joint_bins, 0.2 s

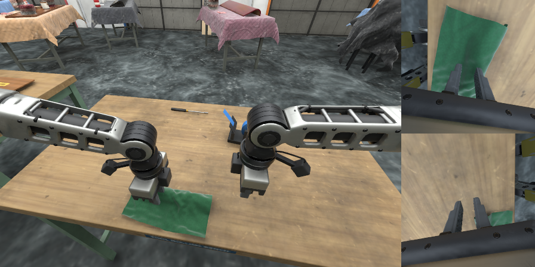R joints 83 36 -95 119 80 -85 1, 351 -98 931, 0 0 -100, -99 13 0, 21. L joints 93 38 -116 120 80 -68 -14, 345 131 888, 0 0 -100, 99 -12 0, 25. Torso joints 448. Base. Camera 123 4 1327, 73 3 -68, 5 -100 0

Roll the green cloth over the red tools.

130 128 130 129 131 126 128 50 137 127 126 130 136 129 128 56 123 128 128 128
